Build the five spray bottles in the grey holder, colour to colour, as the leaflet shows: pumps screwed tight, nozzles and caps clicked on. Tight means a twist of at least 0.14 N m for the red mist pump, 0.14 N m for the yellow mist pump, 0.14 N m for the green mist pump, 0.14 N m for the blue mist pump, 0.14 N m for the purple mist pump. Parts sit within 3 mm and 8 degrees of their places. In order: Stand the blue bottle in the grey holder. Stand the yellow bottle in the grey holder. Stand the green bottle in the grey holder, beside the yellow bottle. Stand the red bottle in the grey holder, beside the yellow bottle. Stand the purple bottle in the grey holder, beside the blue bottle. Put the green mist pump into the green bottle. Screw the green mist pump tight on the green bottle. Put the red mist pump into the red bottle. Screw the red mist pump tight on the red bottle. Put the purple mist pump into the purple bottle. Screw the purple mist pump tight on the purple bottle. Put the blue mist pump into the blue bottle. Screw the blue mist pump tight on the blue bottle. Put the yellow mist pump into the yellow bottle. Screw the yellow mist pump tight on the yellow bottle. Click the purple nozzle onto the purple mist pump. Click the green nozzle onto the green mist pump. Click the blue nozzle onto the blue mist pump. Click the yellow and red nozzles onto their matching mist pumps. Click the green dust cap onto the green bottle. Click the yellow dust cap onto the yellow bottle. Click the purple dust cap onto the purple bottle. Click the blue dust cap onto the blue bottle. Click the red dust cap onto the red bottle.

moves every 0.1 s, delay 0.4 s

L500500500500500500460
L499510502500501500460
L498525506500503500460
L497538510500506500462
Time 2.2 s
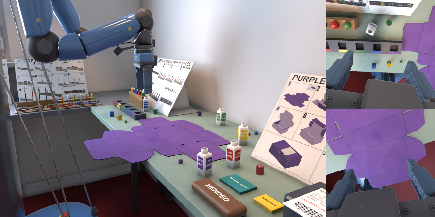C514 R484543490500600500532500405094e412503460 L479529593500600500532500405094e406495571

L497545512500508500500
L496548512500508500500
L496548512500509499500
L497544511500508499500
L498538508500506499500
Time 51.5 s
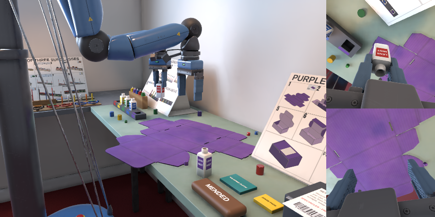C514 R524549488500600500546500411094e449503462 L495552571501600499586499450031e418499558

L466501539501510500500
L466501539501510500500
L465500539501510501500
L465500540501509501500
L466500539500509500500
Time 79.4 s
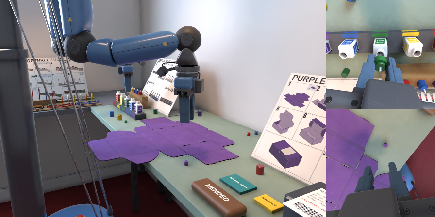C514 R518558445500600500462500408030e440503458 L453564606500600500475500597023e391503556

L500515500
L500510500
L500507500
L500506500
hold
hold
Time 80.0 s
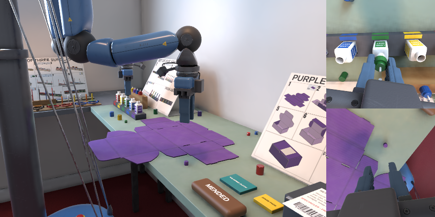C514 R518558445500600500462500408030e440503458 L453569605500600500475500597023e391503556

hold
L500502500500525500500
L500502500500550500500
L499502499500558500500
L499502499500558499500
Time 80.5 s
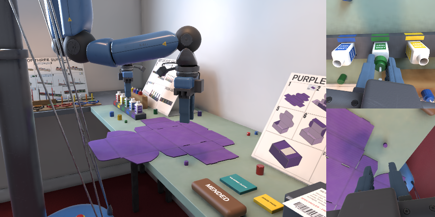C514 R518558445500600500462500408030e440503458 L453571605500600500475500597023e391503556

L499502500500559500500
L500502500500559500500
L500502500500559500500
L499502500500559500500
L499502500500559500500
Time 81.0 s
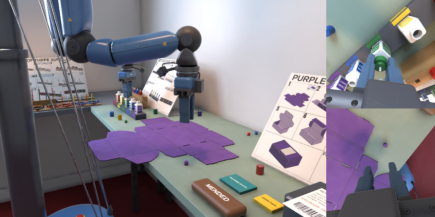C514 R518558445500600500462500408030e440503458 L453571605500600500553500585023e391503556

L499502500500559500500
L499502500500559500500
L500501500500559500500
L500501500500559500500
L500501500500559500500
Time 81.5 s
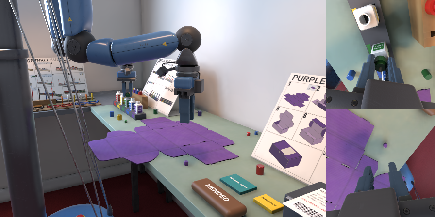C514 R518558445500600500462500408030e440503458 L453571605500600500599500488023e391503556

L500501500501559500500
L500501500501559500500
L500501500500559500500
L500501501500559500500
L500500501500559500500
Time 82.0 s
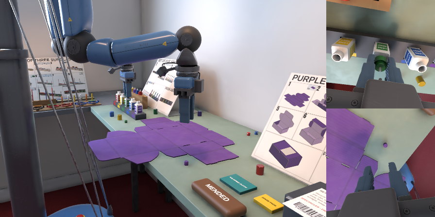C514 R518558445500600500462500408030e440503458 L453571605500600500532500405023e391503556

L500500500500558500500
L500500500501558500500
L500500500501559500500
L500500501500559500500
L500500501500554500500
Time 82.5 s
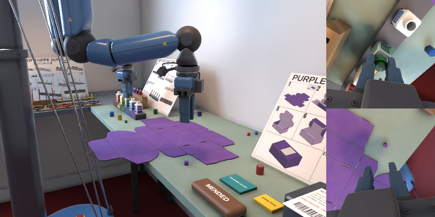C514 R518558445500600500462500408030e440503458 L453571606500600500428500430023e391503556

L500500500500533499500
hold
hold
L500500500500500500500
L500500500500500500515
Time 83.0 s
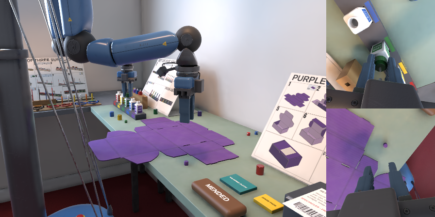C514 R518558445500600500462500408030e440503458 L453571605500600500405500532023e391503556

L500500500500500500511
hold
hold
L500500500500496500500
L500499500500475500500
L500499500500453500500
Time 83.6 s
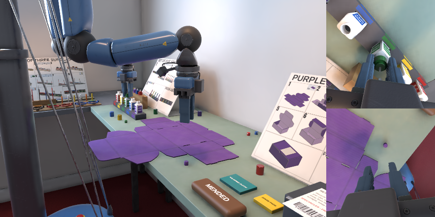C514 R518558445500600500462500408030e440503458 L453571605500600499409501541033e391503556

L500500500500444500500
L500500500500442500500
L500500500500442501500
L500500500500442501500
L500500500500442500500
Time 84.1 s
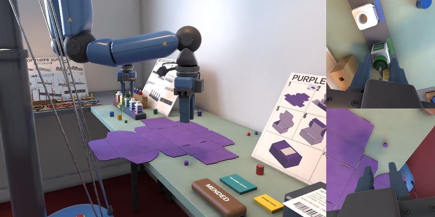C514 R518558445500600500462500408030e440503458 L453571606501600500400501493034e391503556

L500500500500442500500
L500499500500442500500
L500499500500442500500
L499500500500442500500
L500500500500442500500
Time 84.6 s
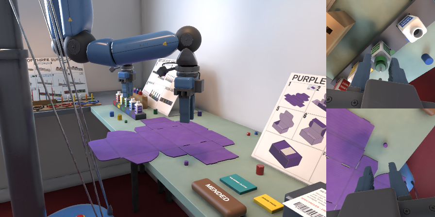C514 R518558445500600500462500408030e440503458 L453571606500600500462500407034e391503556

L500500500500441500500
L500500500500442499500
L500500500500442499500
L500500500500442500500
L500499500499442500500
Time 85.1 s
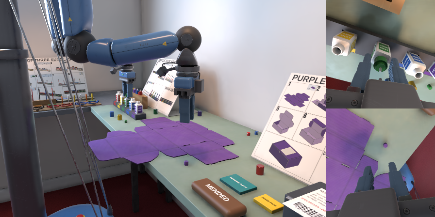C514 R518558445500600500462500408030e440503458 L453571606500600500567500426034e391503556

L500499500499441500500
L500500500500442500500
L500500499500442500500
L500500499500442500500
L500500500500446500466
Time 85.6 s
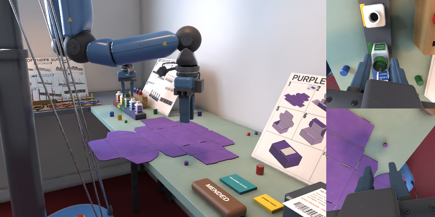C514 R518558445500600500462500408030e440503458 L453571606500600500596500529034e391503556

L500500500500467500500
L500500500500489500500
hold
L500499500500500500500
hold
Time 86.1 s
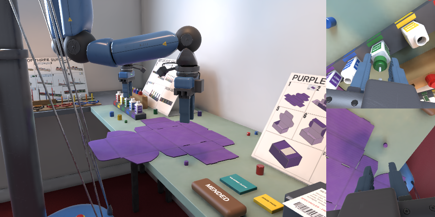C514 R518558445500600500462500408030e440503458 L453571605500600500524500597034e391503556

L500500500500504500500
L500500500500525500500
L500500500500547500500
L500500500500556500500
L500500500500558500500
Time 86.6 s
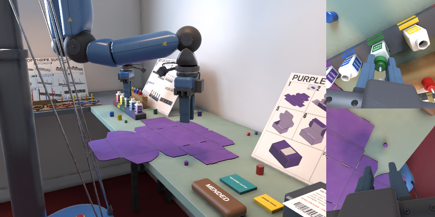C514 R518558445500600500462500408030e440503458 L453571605500600500520500598023e391503556

L500500500500559500500
L500500500500558500500
L500500501500558499500
L500500501500559499500
L500499500501558500500
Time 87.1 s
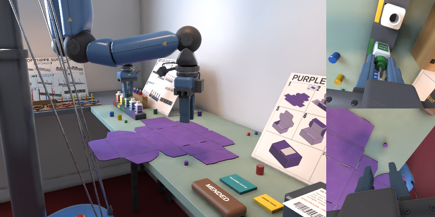C514 R518558445500600500462500408030e440503458 L453571605500600500591500542023e391503556

L500499500501558500500
L500500501500559500500
L500500501500558500500
L500500500501558499500
L500500500501558499500
